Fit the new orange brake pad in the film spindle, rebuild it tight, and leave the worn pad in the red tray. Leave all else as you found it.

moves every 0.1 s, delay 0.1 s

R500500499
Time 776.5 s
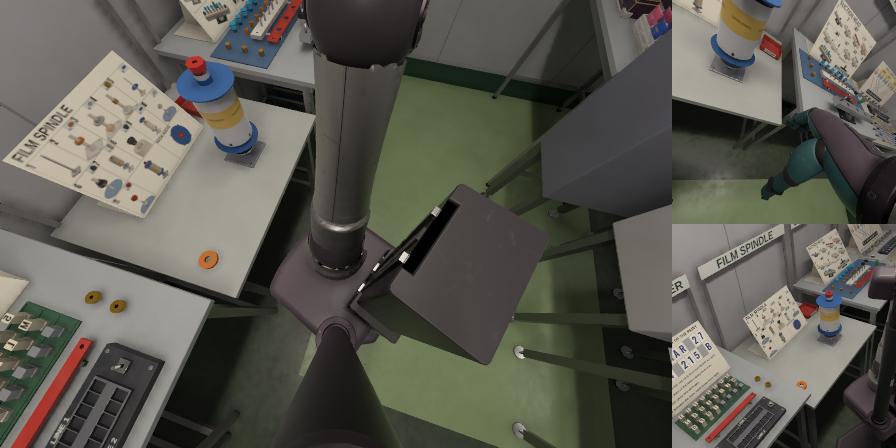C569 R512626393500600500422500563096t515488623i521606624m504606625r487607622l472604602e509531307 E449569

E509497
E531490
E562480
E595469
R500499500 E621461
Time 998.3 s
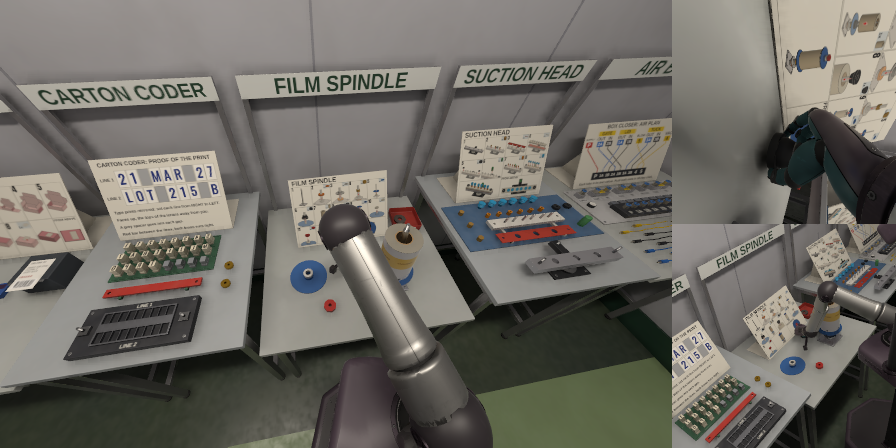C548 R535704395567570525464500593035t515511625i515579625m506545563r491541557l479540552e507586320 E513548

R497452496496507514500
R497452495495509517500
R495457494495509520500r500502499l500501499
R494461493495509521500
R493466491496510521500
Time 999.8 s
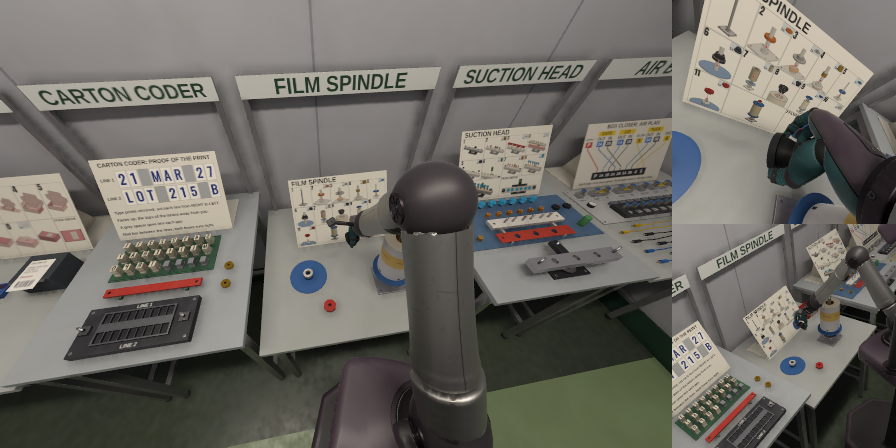C548 R518672383489599500505501600035t515511625i515579625m506545563r490543556l478542551e533552301 E513548

R483512482500511520500
R485514482501512520500
R486515483502512520500
R489516483504513519500
R490516484504514517500
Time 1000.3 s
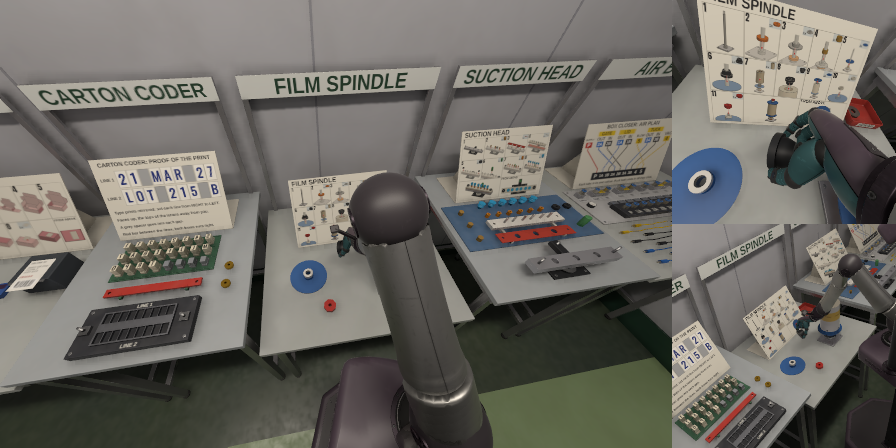C548 R509678375459591506522504597035t515511625i515579625m506545563r490543556l478542551e520555300 E513548

R493516485505515516500
R495516486505516516500
R498515487506517515500e471525506
R500514488507518513500e471526505
R502513489508518511500e472526503
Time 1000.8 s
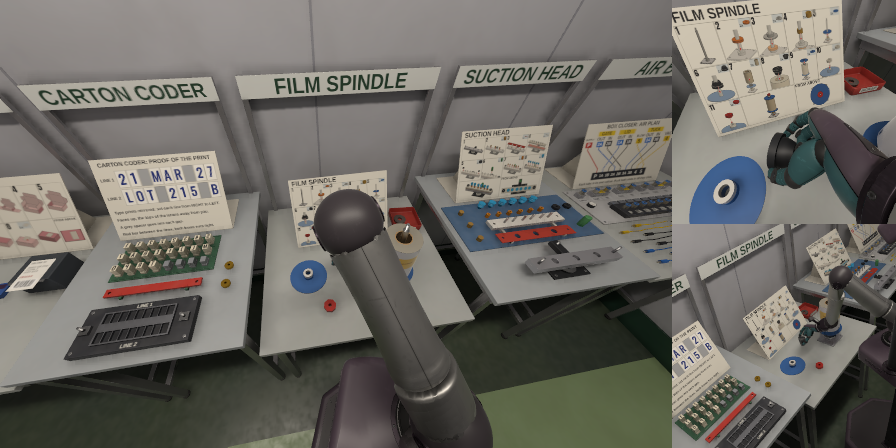C548 R505685370442577525544504589035t515512625i515579625m506545563r490543556l478542551e508564303 E513548

R505512490508519511500e475526503
R507511491508519510500
R508511492508520509500
R509510493508520507500
R509510494509520506500
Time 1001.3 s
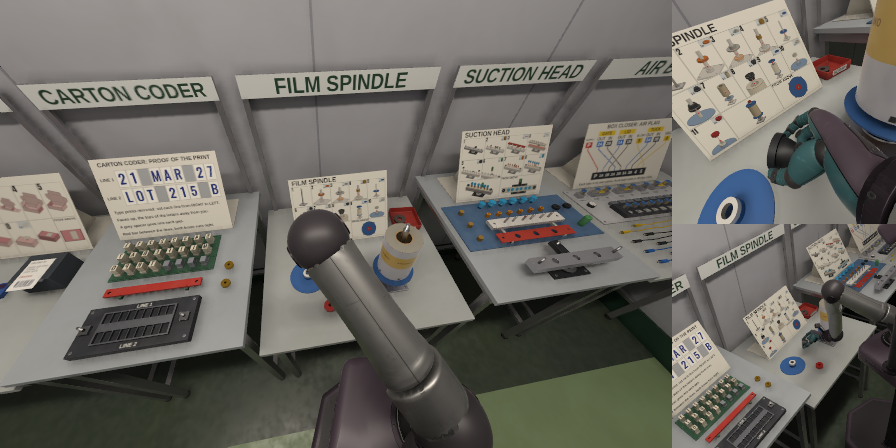C548 R508690367442563551568503573035t514512625i515579625m506545563r490543556l478542551e497575305 E513548

R511510495509521505500
R512511495509521505500
R512511496508519504500e482525497
R511512497507516503500
R507514497504511501500
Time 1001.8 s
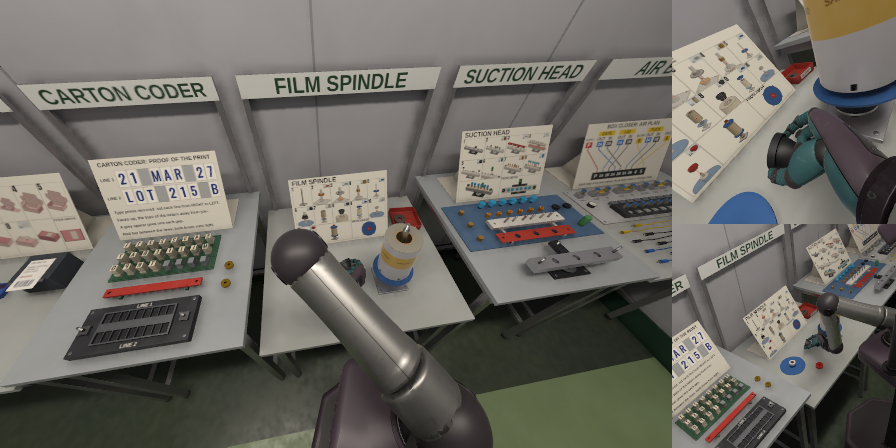C548 R513695367458551575587501549035t514512625i515579625m506545563r490543556l478542551e488586304 E513548

R504516498502506501500
R502512499
hold
hold
hold
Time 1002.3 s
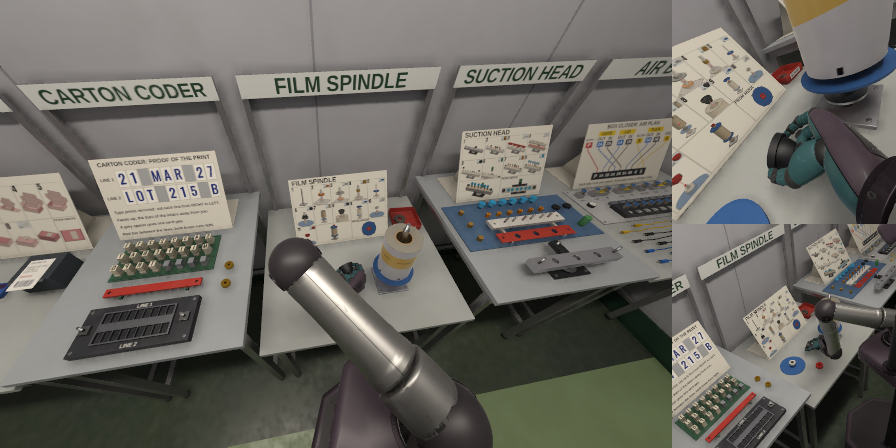C548 R515700367463548579591500542035t514512625i515579625m506545563r490543556l478542551e485594305 E513548

R501503499
R501506500
R501507500
R501505500
hold
hold
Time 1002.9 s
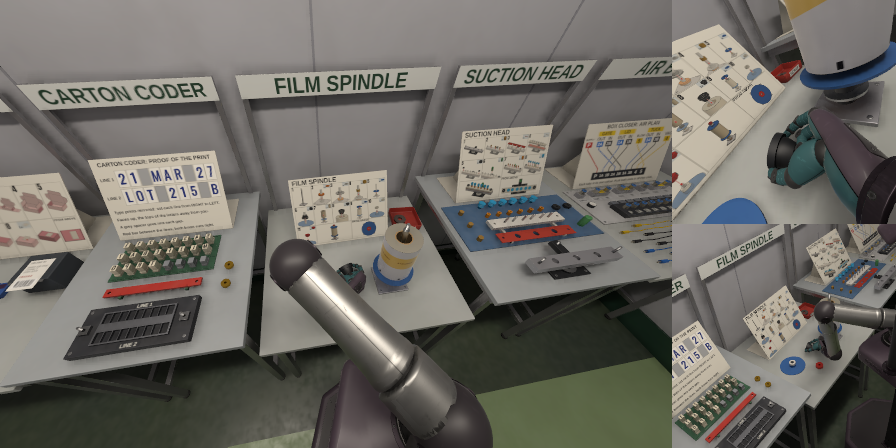C548 R515702367463549579591500542035t514512625i515579625m506545563r490543556l478542551e485597306 E513548

hold
Rt502516498i502484498
R501498498t501506500i501495500
Rt500499500i500501500
Rt500497500i500503500
R501498499t500495500i500505500
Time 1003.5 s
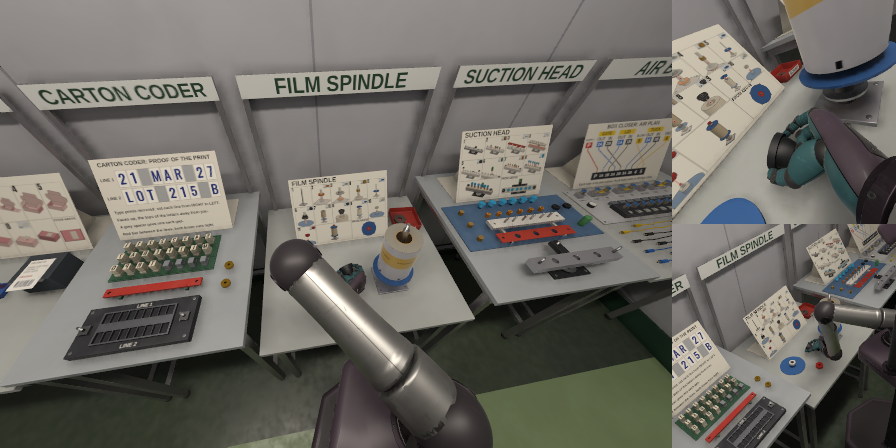C548 R515702367463549579591500542038t515510625i515581625m506545563r490543556l478542551e485596306 E513548

R501496498t500486500i500515500m500499505r500498504l500498504
R502490495t500490500i500513500m500498507r500499503l500499503
R503484493i500508500m500498507r500498507l501498506
R503480492499500499500m500500506r500500504l501500503
R501480494496501498500t500501500m500500505r500500504l500500503
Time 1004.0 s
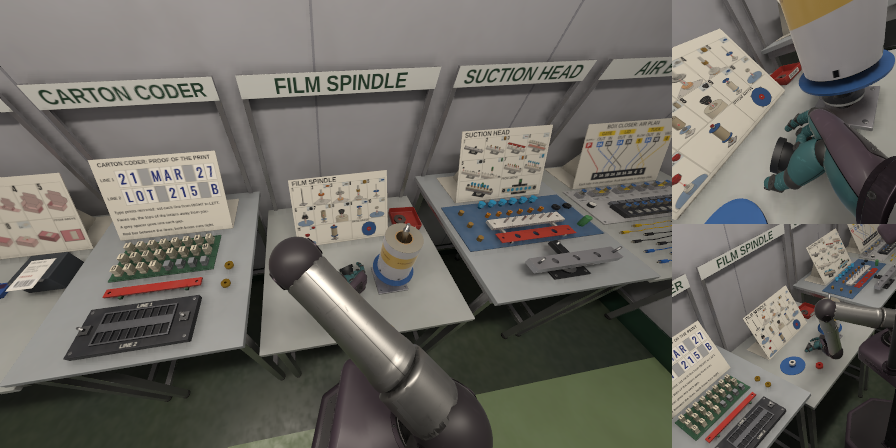C548 R516698365463549579591500542055t515499625i515595626m506543570r490541561l478540556e485593305 E513548

R497481498491501496500r500500502l500500502e506466484
R493483503487502494500r500500502
R490484505483502492500
R488485507480502492500r500500502l500500501
R489487507479501492500r500499501
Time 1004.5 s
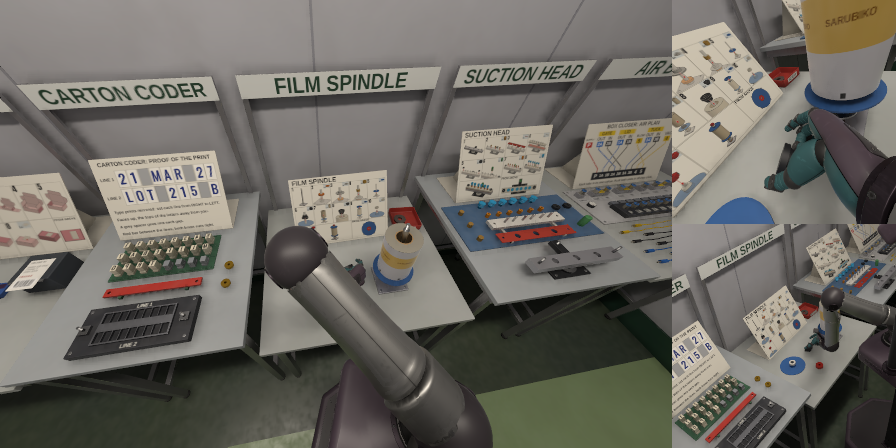C548 R513691365470565570592500540054t515499625i515595626m506543574r490541565l478540558e488578299 E513548

R491490508479499491500r500499501
R497495506479497491500l501499501
R503500506480495490500
R506502506480496490500
R506502506480497490500
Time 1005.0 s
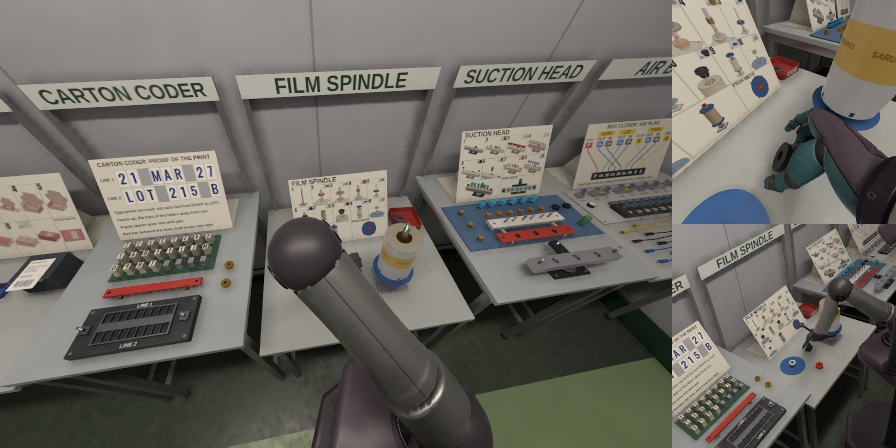C548 R512690368479587545591500542054t515499625i515595626m506543574r490540566l479539560e493567293 E513548

R503501506479498490500
R501500506479499489500
R499499506479499489500
R499499506479500490500
R498499506478500490500
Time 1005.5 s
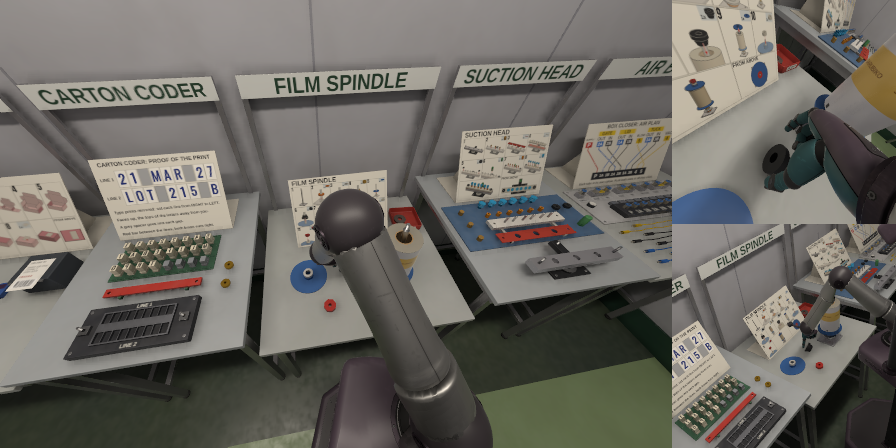C548 R513691370494599515590499544054t515499625i515595626m506543574r490540566l479539560e508564304 E513548

R498499506478500490500
R497499506479500490500
R497500506479500491500
R497500506479501491500
R497501506480501491500
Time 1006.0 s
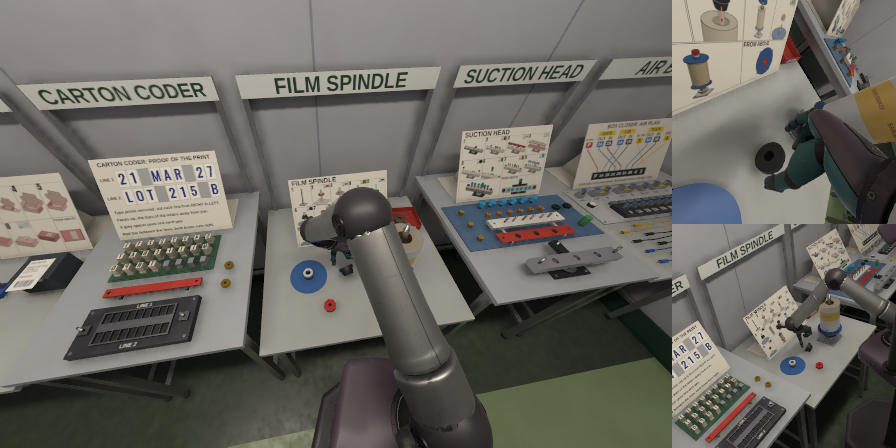C548 R512691372509598481590500543054t515499625i515595626m506543574r490540566l479539560e515572315 E513548

R497501505482501491500
R498503503485500492500
R500505500489500495500
R501507497
R502505497498500499500
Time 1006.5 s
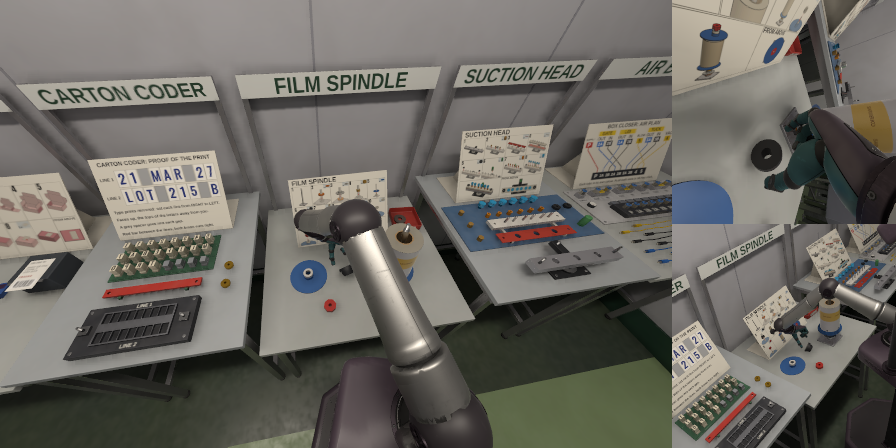C548 R512692373519589458591500542054t515499625i515595626m506543574r490540566l479539560e513586322 E513548

hold
hold
hold
R501506497500499500500e495503499
R502512495500498500500
R503518492500498500500
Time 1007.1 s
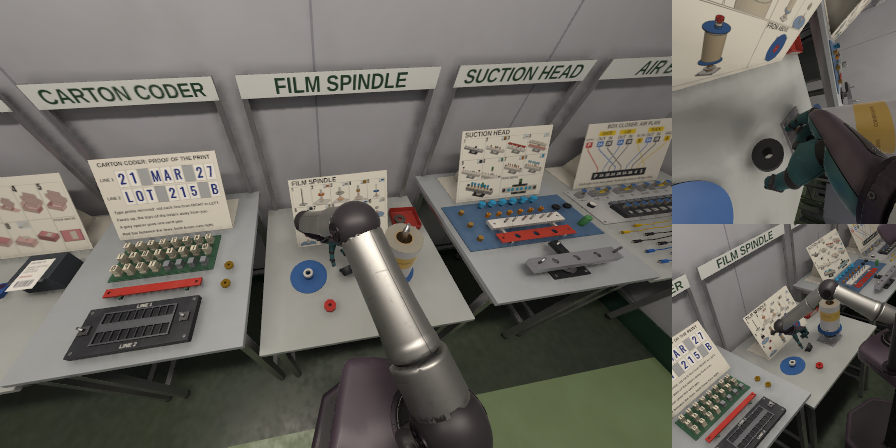C548 R512693372520588458590500543054t515499625i515595626m506543574r490540566l479539560e513588323 E513548

R505519492
R505516492500499500500
R504512493
hold
hold
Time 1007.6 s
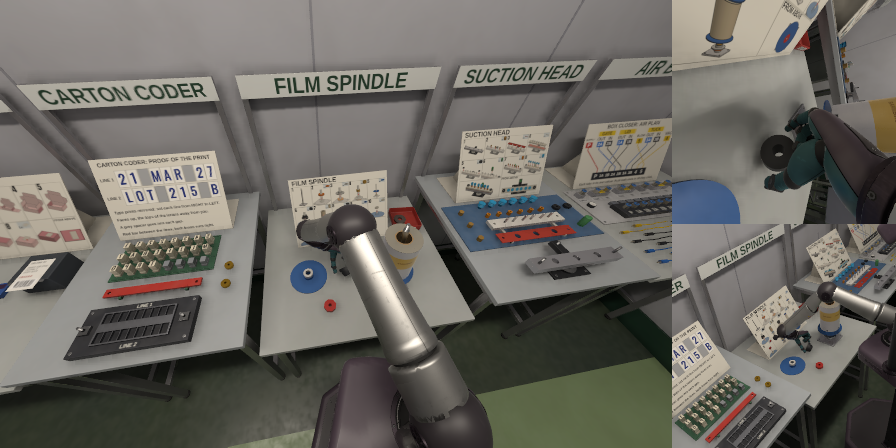C548 R513702369521588458589500545054t515499625i515595626m506543574r490540566l479539560e512591324 E513548

R501500499
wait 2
Rt500504500i500496500
Rt500510500i500490500
Rt500510500i500490500
Rt500510500i500490500
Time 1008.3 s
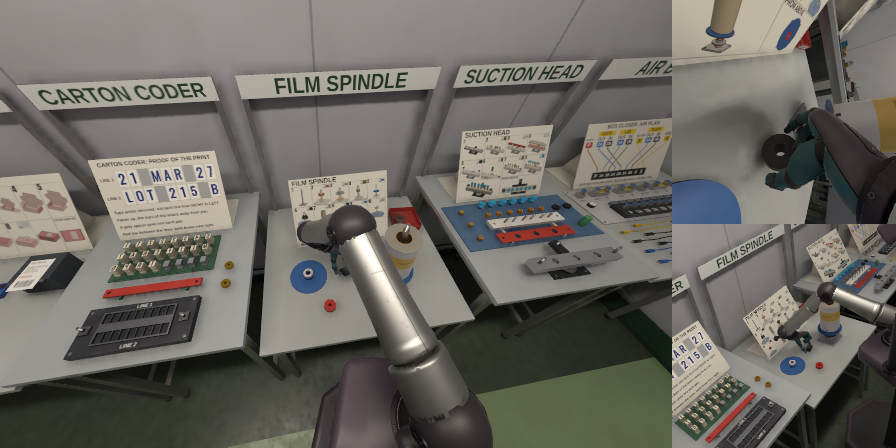C548 R514702369521588458589500545042t515507625i515586626m506543574r490540566l479539560e512591324 E513548

Rt500509500i500490500
Rt500509500i500489500
Rt501500500i501498500
Rt501508499i501491499m500500498r500500498l500501498
Rt501517497i502484497m500500497r500500497l501500497
Rt501520497i502482497m500500497
Rt501523496i502479496m500500497r500500497l501500497
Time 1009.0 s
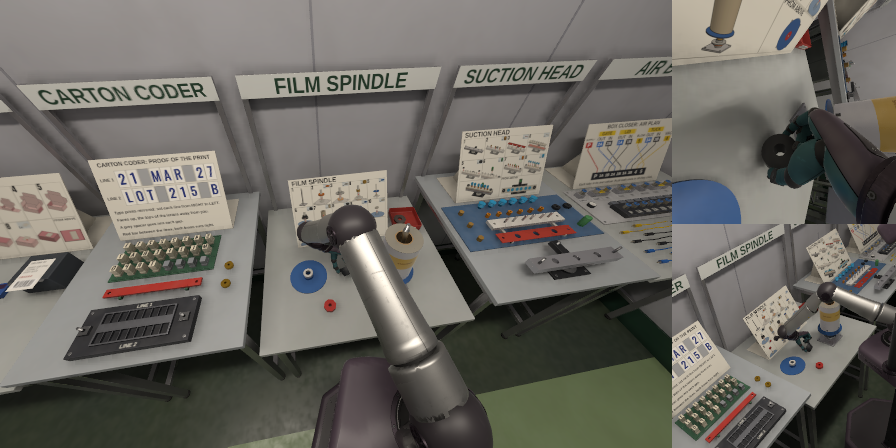C548 R514702369521588458589500545034t515512624i515580625m506543572r490540564l479539557e512591324 E513548

Rm500500497r500500497
Rm500500497l500500498
Rt501521497m500500497r500500497l500500498
hold
Rm500500497r500501497l500501498
R500497499
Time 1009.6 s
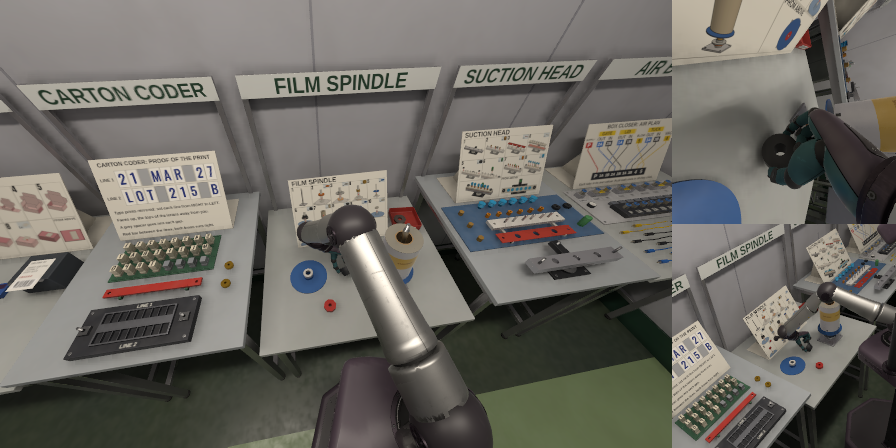C548 R514702369521588458589500545034t515512624i515580625m506544567r490540559l479539554e512591324 E513548

R500489499
R500480499501500501500m500501498r499501498l500501499
R501471498505498503500
R502466497509496505500e505460481
R501466495514494507500m500501499r500502499l500501499
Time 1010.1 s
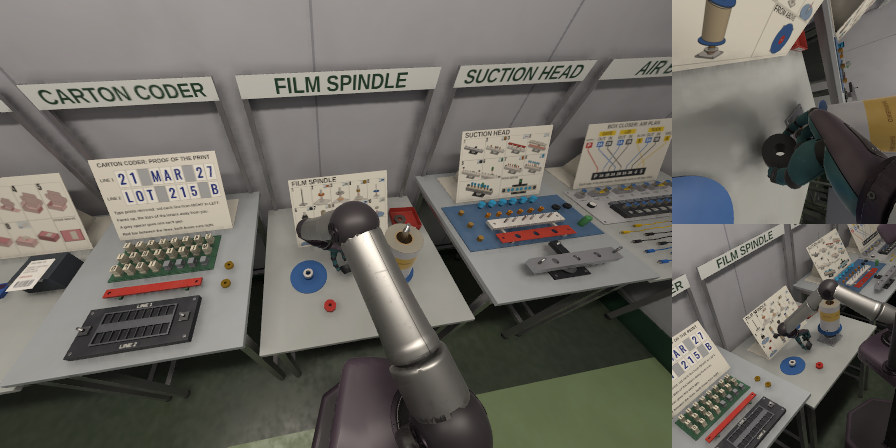C548 R513697369520589460589500545034t515512624i515580625m506544563r490541557l478541552e513586322 E513548

R500468494517493509500
R498471494518491511500
R498473495518490512500
R497476495517490512500
R495479494516489512500
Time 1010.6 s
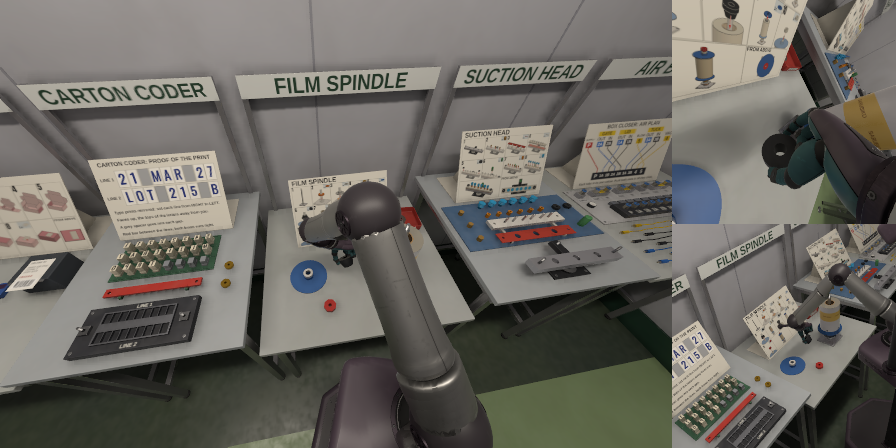C548 R513683368510598485583500556035t515512624i515579625m506545563r490543556l478542551e517564309 E513548

R492483494515488512500
R489486494514487513500
R486489494511485513500
R483491494509483513500
R484492495507482512500
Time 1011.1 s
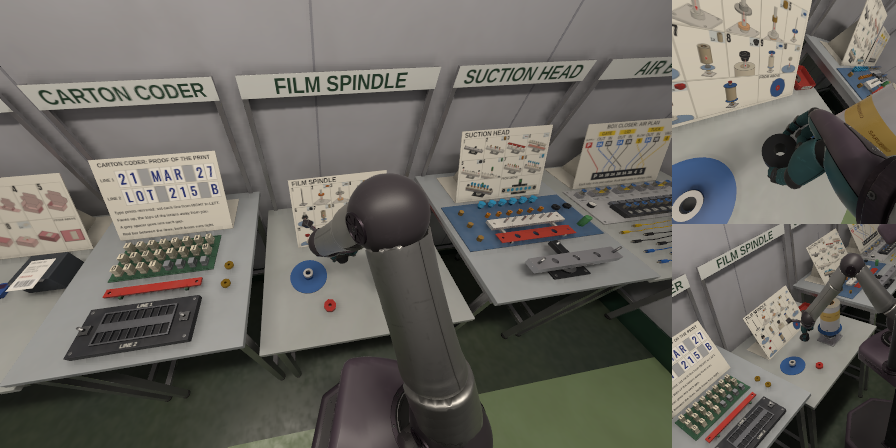C548 R507676367489599509569501573035t515512624i515579625m506545563r490543556l478542551e519551295 E513548

R486490495505481511500e499490483
R493485495503479510500
R501477495502479509500
R513467494501479509500
R523458494501479508500
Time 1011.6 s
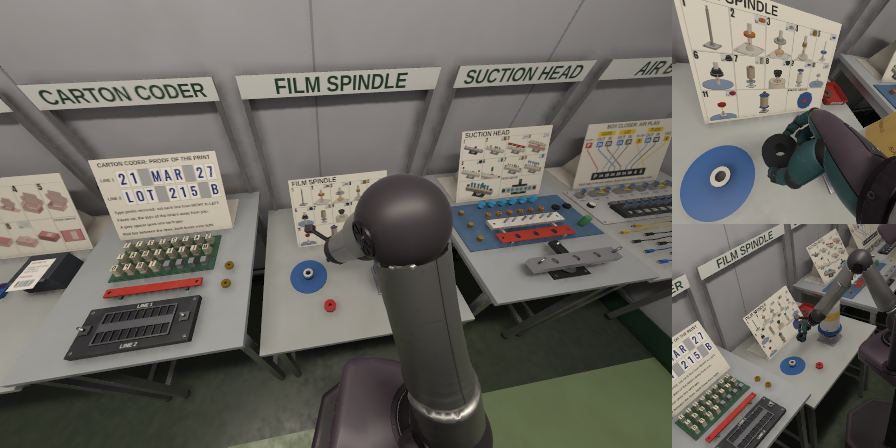C548 R502671366472595509545505589035t515512624i515579625m506545563r490543556l478542551e522547289 E513548

R532451494501480507500
R537447495501482507500
R539445496501485506500
R541446496502486506500e530488461
R542446496502487506500
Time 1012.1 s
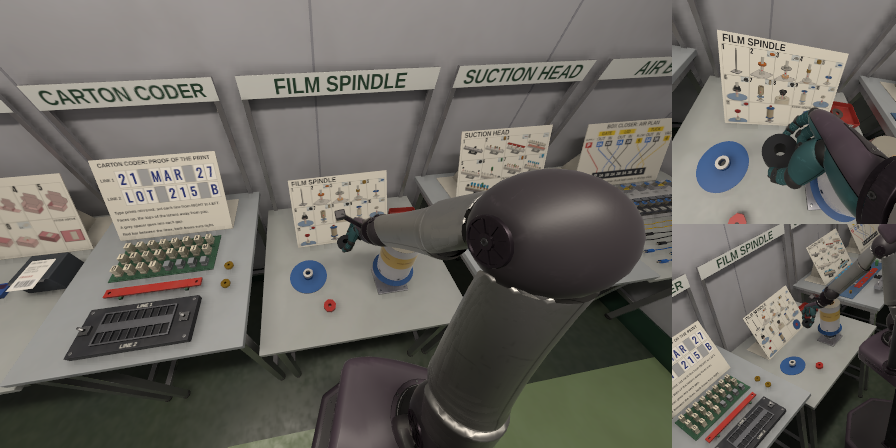C548 R514650363459591500517507598035t515512624i515579625m506545563r490543556l478542551e544538276 E513548

R544448497502488506500
R544449497502488506500
R545450497502489506500
R547451496502489506500
R548453496501489507500t500522496
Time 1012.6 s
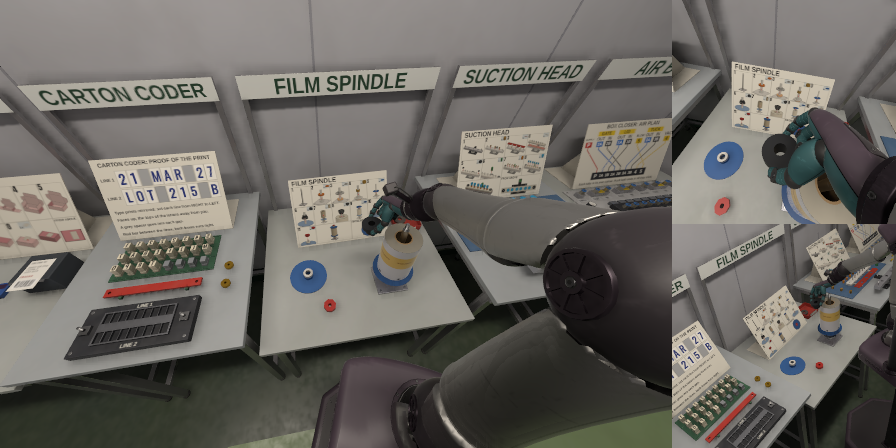C548 R533626362452588495498505600035t515512624i515579625m506545563r490543556l478542551e550535263 E513548

R548460496501490507500
R547470497501490506500
R539486497502492505500
R529501498502494504500
R517513498
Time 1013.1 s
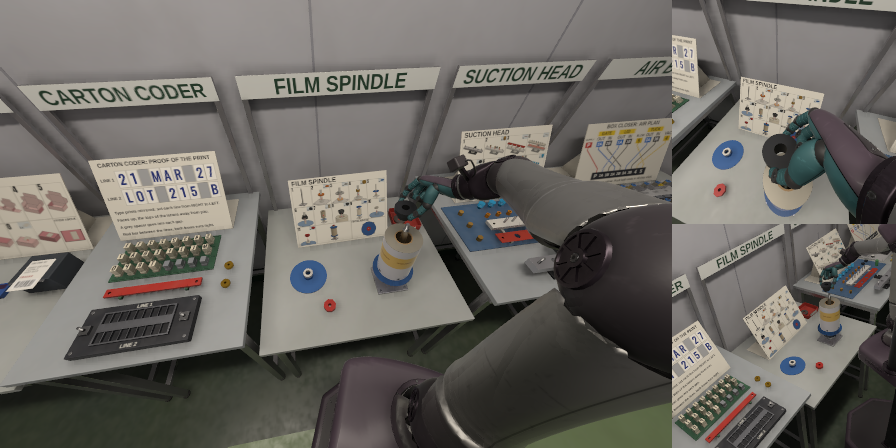C548 R553610360446583489482501598035t514513624i515580625m506545563r490543556l478542551e554536266 E513548

R508518499
R503514499t502521497
hold
hold
hold
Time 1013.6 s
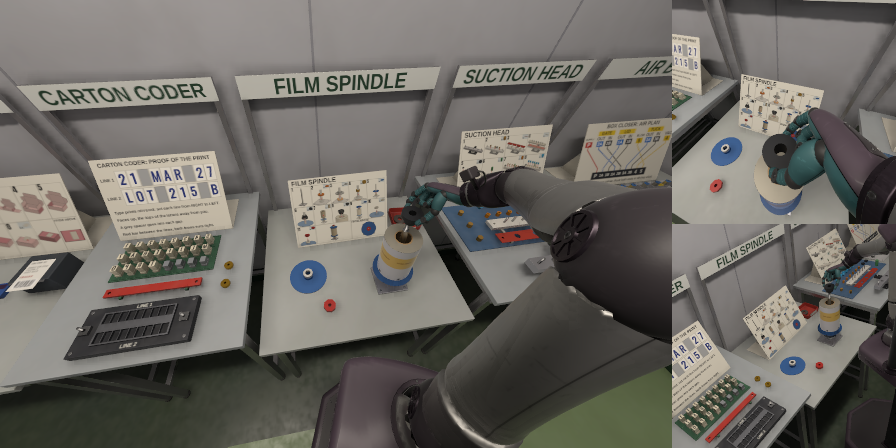C548 R557616360444582488480500598035t514513624i515580625m506545563r490543556l478542551e557537270 E513548

hold
hold
R499500499
hold
Rt503522497
R500499498
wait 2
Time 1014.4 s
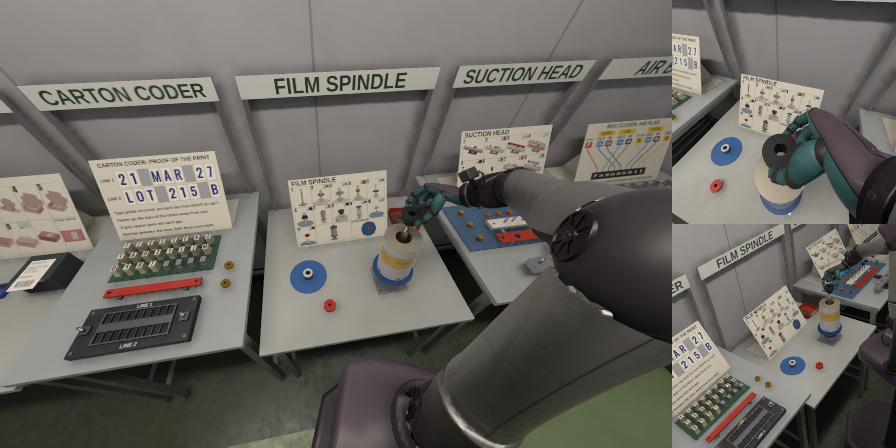C548 R557616360444582488480500598035t515513624i515580625m506545563r490543556l478542551e557537270 E513548

R500506499499500501500
R500513499499500502500
R500519499
R500520499
R500520499
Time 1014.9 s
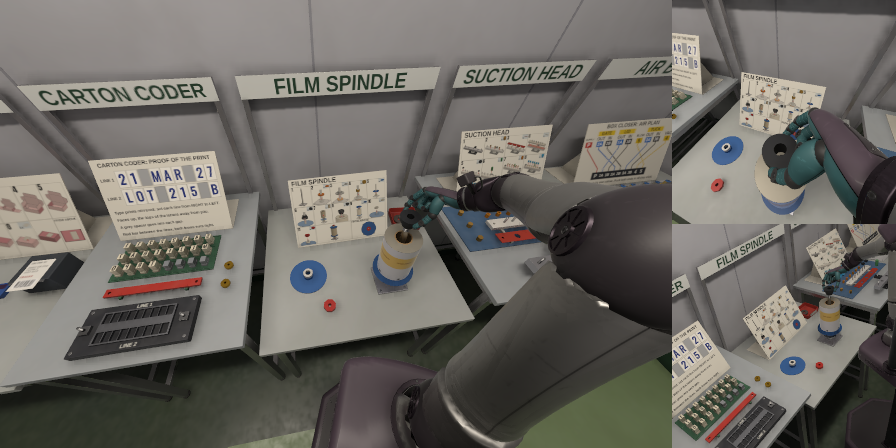C548 R557620360443581487480501598035t515513624i515580625m506545563r490543556l478542551e559537272 E513548

R500521498
R500523499
R500526499
R500527499
R500526499
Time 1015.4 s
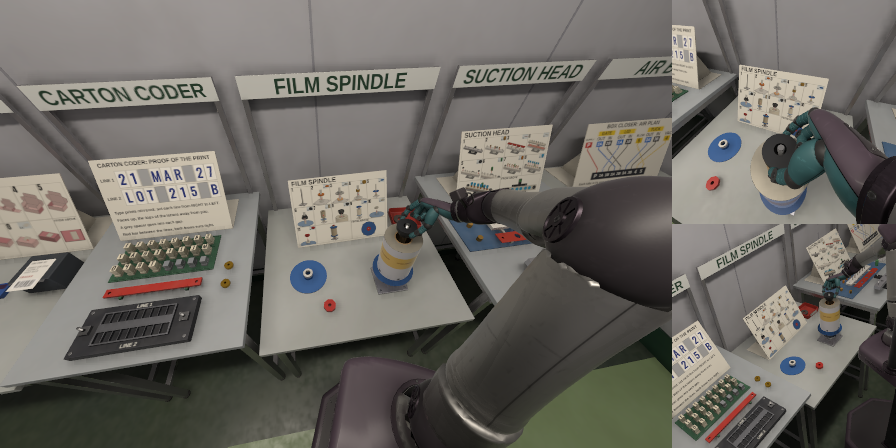C548 R557631360443581487480501598035t515513624i515580625m506545563r490543556l478542551e561539277 E513548

R500521498
R500515498
hold
hold
hold
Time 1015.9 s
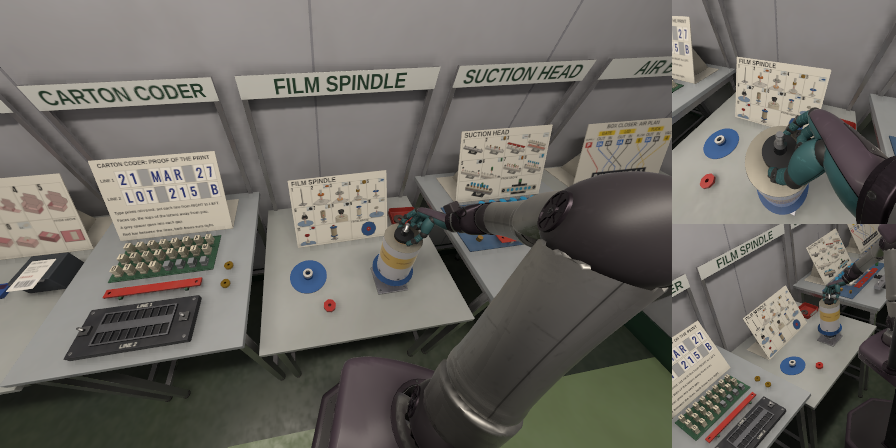C548 R557639360443581488480500598035t516512624i515580625m506545563r490543556l478542551e564541281 E513548

Rt501511499i501489499
R500501499t499500500i499500500
Rt500498500i500502500
R501500499t500496500i500504500
R504496499t500491500i500511500m500499503r500499502l500499501
R508490500t499488500i499514500m500499506r500497503l500500503
R512482501t500492500r500499505l500499504
R515477502t500498500i500503500m500500506r500499504l501498506
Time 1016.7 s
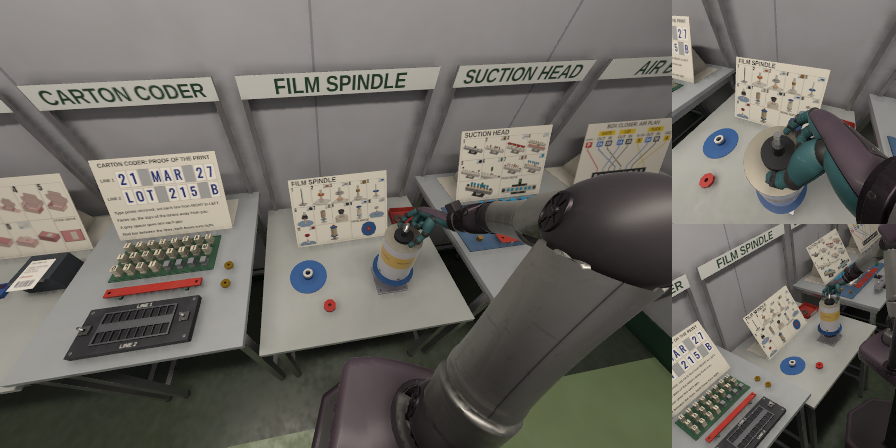C548 R558638360443581488480501598049t515503624i515591626m506544565r490542557l478541552e564541281 E513548

R515479502i500498500m500500505
R512484502m500499505r500500502l500500502
R507491500r500500502l500500502
Rr500500502
R500498499r500500502
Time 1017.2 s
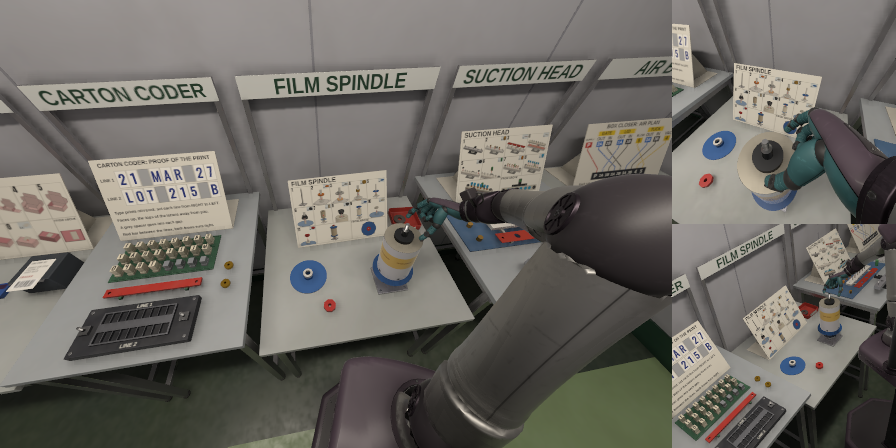C548 R564630362443581488480501598052t515501624i515592626m506543573r490541562l478540558e564541279 E513548

Rr500500502
Rr500500502
hold
Rt500499500i501502500m500500505
Rt500495500i504507500m499502521
Rt500490499i506511499m498523542
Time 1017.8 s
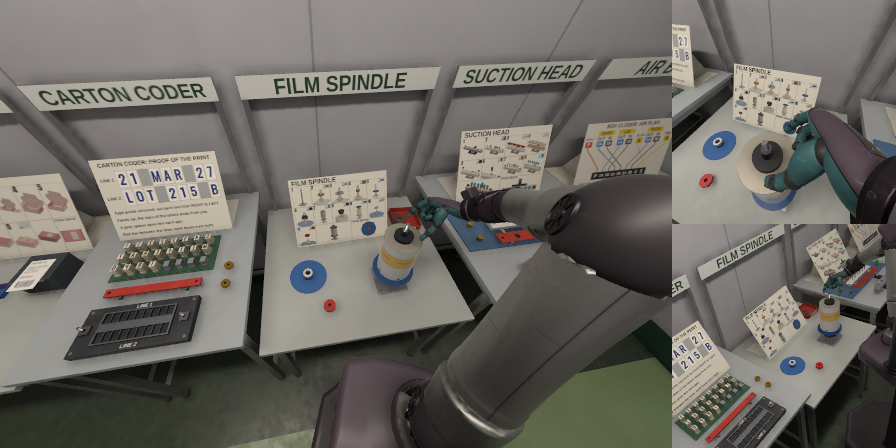C548 R564630362443581488480501598053t515500624i515593626m506543577r490541566l478540559e564541279 E513548

Rt500489499i506508500m499555545
Rt500492499i505507499m501554529
Rm502537509
Rm501518500
hold
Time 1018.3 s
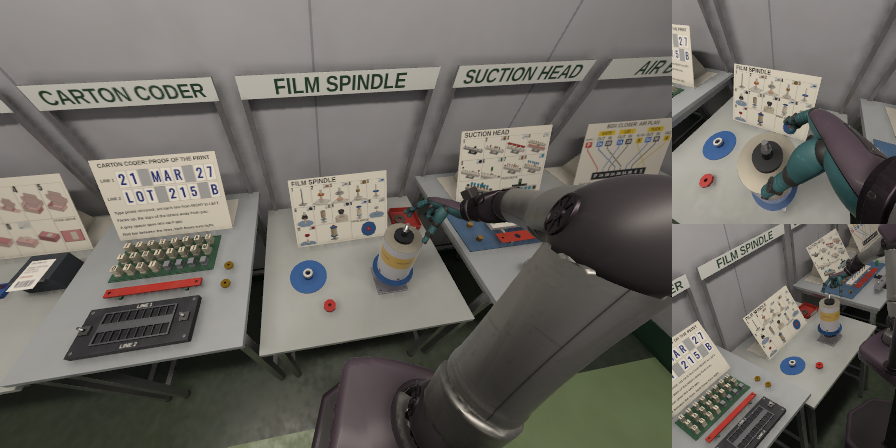C548 R564630362443581488480501598096t515488623i523605625m506600626r490541566l478540559e564541279 E513548

R499499499500499500500t500505501i501494501m500494499
R492495499501497499500t500516501i501487501m500489499
R482490499502494498500m500489499
R467484497503489496500t500512500m500488500
R456482496503485495500i500493499m500494500
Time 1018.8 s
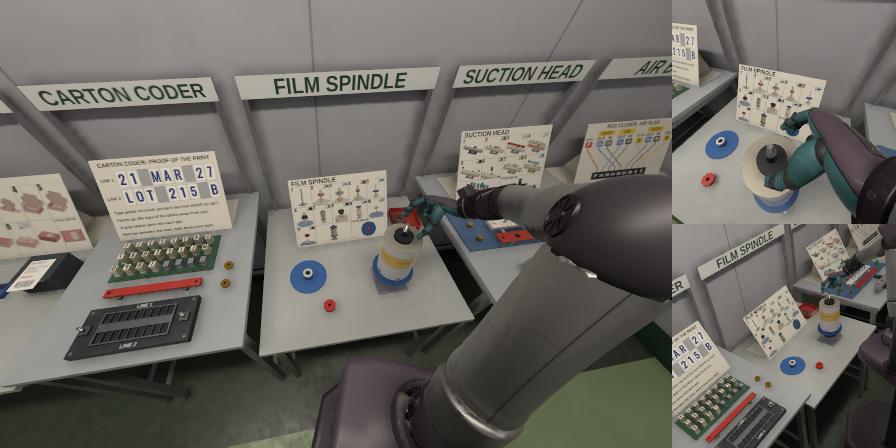C548 R560628362445582486475500597075t515503624i524592626m506594625r490541566l478540559e563540278 E513548

R449487494504482494500t500505500i500497499m500495500
R448496492504481493500i500496500m500496500
R450510489504480493500t500503500i499500500m500499500
R452522487504480493500t500509500i500496500m500495500r500500499l501500499
R457534486504482494500t500503500i500498500m500499500r500499500l501500500
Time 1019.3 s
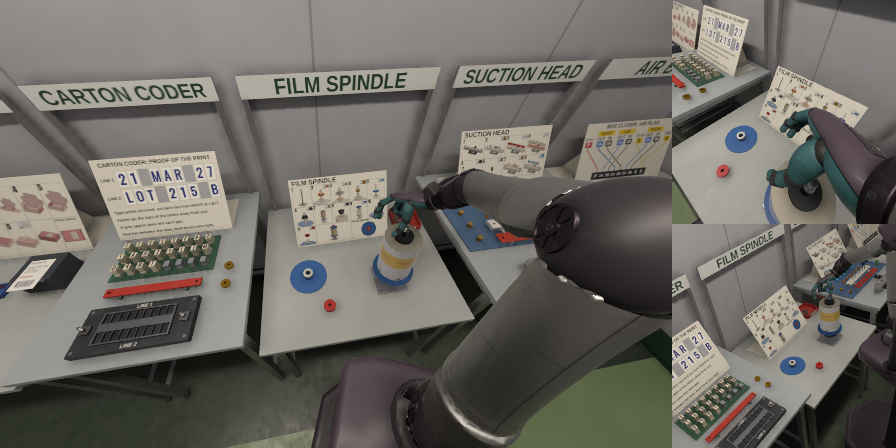C548 R538627359459588477448498586062t515509624i523587625m506586625r490541566l478540559e557538275 E513548

R460542485505483494500t500508500i500495500m500495500r500500499l501500499
R463547485505484494500t500496500i500499500m500501500r500500501l500500501
R465548487505484494500r500500501
R465548489505484494500
R464548491505484495500i500501500
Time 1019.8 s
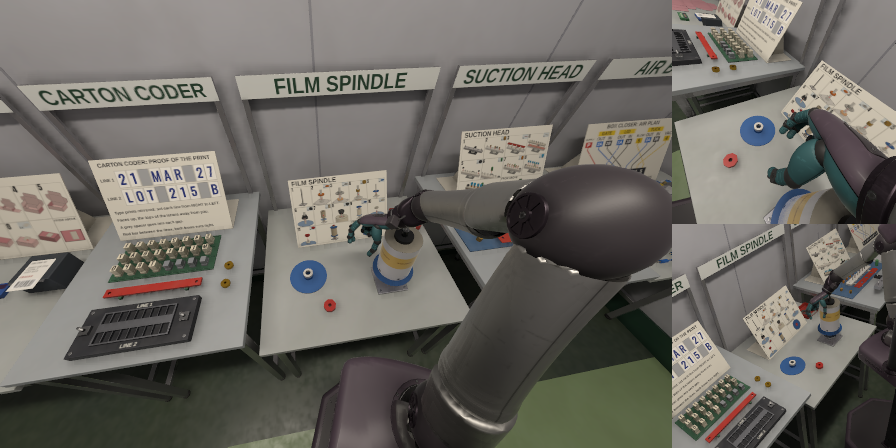C548 R521647353474593474428499569058t515511624i524584625m506584625r490540566l479539559e557541283 E513548

R462547494506484495500e493517535
R460546497507484495500
R458543501509483494500
R456541506510483495500
R454537510511482495500
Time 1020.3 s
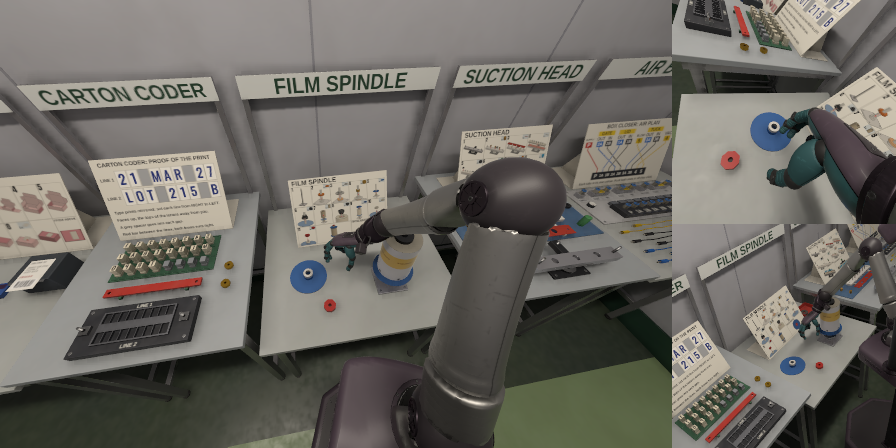C548 R502670352491598480411501545060t515510624i524584625m506585625r490540566l479540560e552551302 E513548

R452534513511482496500
R452533515511483497500
R453532516511484498500
R459534516510486498500e474534528
R467534514509488499500e477533525
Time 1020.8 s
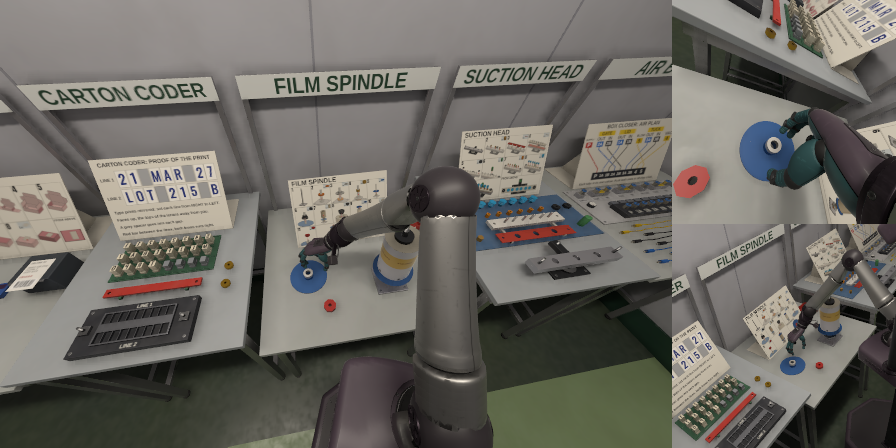C548 R483684359499600493403500522060t515510624i524584625m506585625r490540566l479540560e545562314 E513548

R479531509506492499500e486528520
R490523504e495522515
R498513501e500513509
Re501506504
hold
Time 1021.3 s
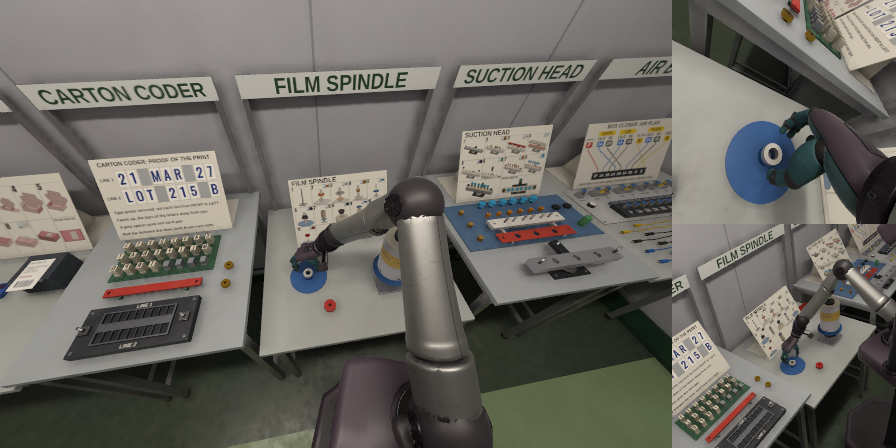C548 R475695363501600499401501513060t515510624i524584625m506585625r490540566l479540560e539573323 E513548

hold
R500506499
R500513499
R500521499
R501523499
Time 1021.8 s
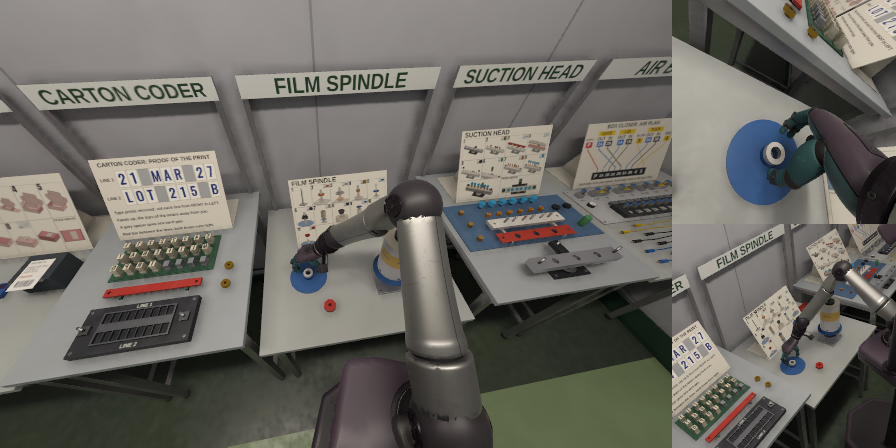C548 R475699363500600499401501513060t515510624i524584625m506585625r490540566l479540560e539575324 E513548

R501520499501500501500
R501514499
R501507499
hold
hold
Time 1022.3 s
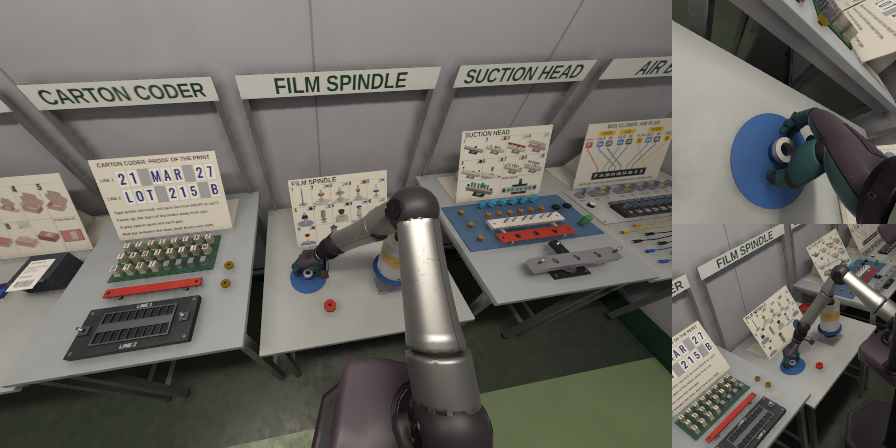C548 R475706363500600500401500513060t515510624i524584625m506585625r490540566l479540560e541582328 E513548

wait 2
Rt500506500i500494500m500494500
Rt500512500i500488500m500488500
Rt500512500i500488500m500488500
Rt500511500i500488500m500488500
Rt500510500i500495500m500490500
Rt500509500i500495500m501500500
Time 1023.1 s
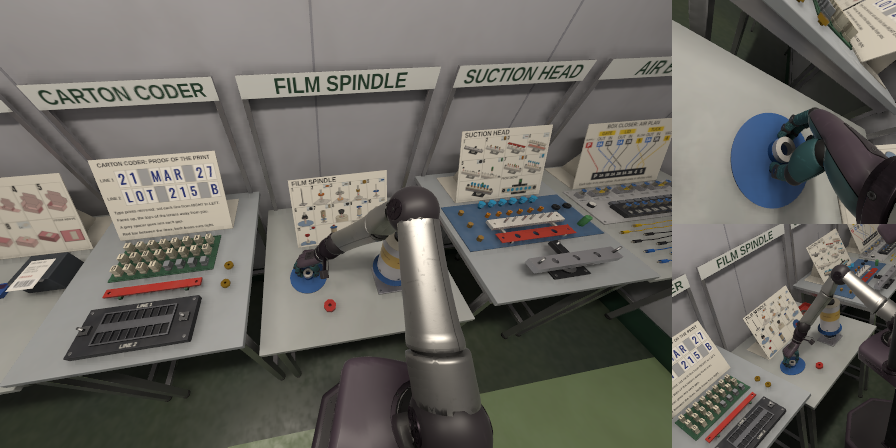C548 R475706363500600500401500513036t515520625i524571626m506572625r490540566l479540560e541582328 E513548

Rt501511498i499494499m500495498r500500499l500500499
Rt502523493i498488497m500489495r500500497l500500497
R500499499t503533487i498483494m499482493
R500491499i498483494r500500497l501500497
R501480499t503535487i498480494m499481493r500500497l501501498
R505466500m500481493l501501498e495472484
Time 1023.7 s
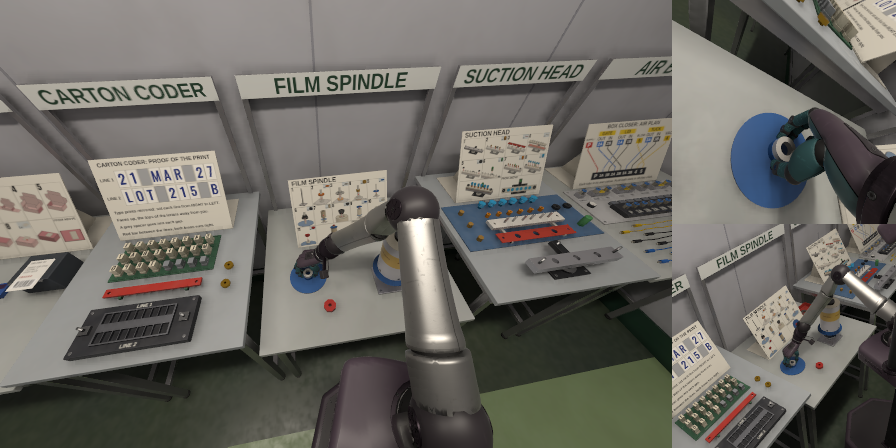C548 R475705363500600500401500513031t516523624i524569625m506570625r490540563l479540557e541582328 E513548

R510455500r500500497l500500498e497465478
R516447501500499500500
R522444501t503533488i497483495m500483494r500501497l500500498
R527444502t503531489i497484495m499484494l500501498
R530446502499499500500t503530490r500501498l500501498
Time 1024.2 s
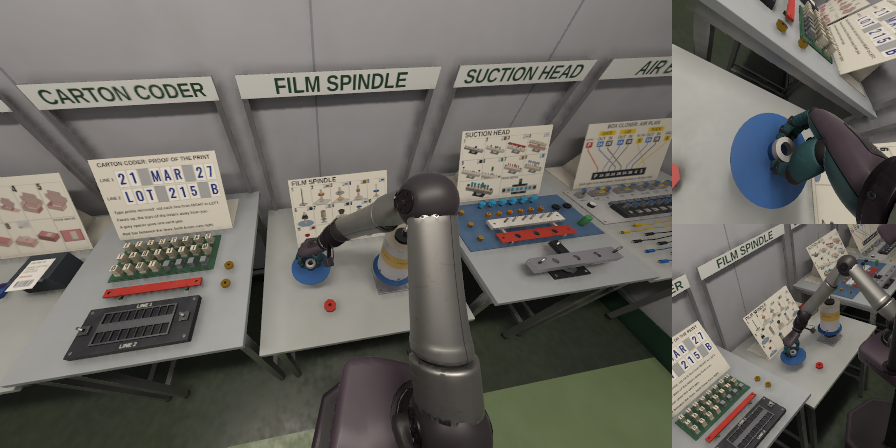C548 R480686363500600501401500513031t515523624i525568625m506569625r490540559l479540554e542566318 E513548

R532447502t503529491m499485495r499501498
R532447502500499500500t503528491i497485496l500501499
R533446502500499500500r500501499l500501499e507473469
R533446501r500502499
R531446500t502527492
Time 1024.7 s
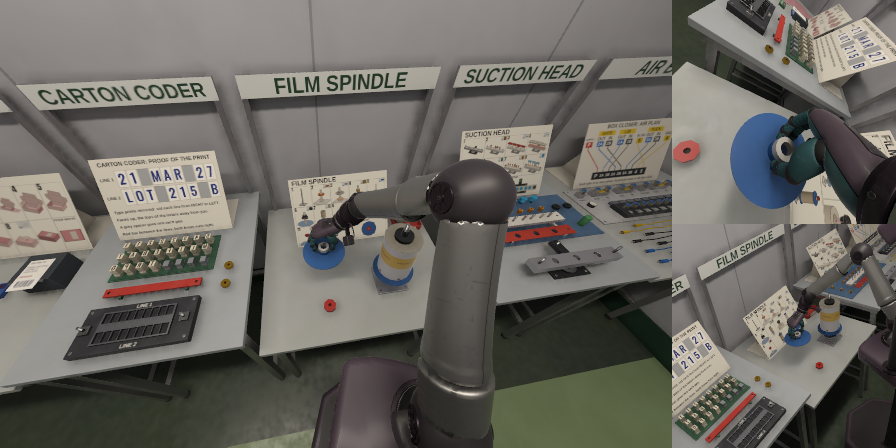C548 R494662365499600500401499511031t516523624i524568626m505569626r490542556l478542551e548552304 E513548

R530445499
R529445498
R529445497
R532447496499501499500t502527492i498486496m501487495
R536449495
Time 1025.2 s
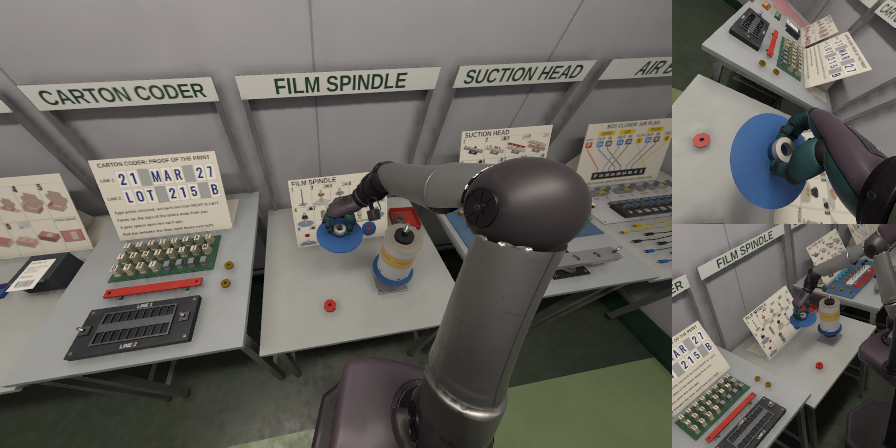C548 R507638365499600500401499511031t516522625i524568626m505569625r490543556l478542551e551543290 E513548

R542455493500501500500
R548463492
R554472493500500500500
R557479493499499500500
R560486494
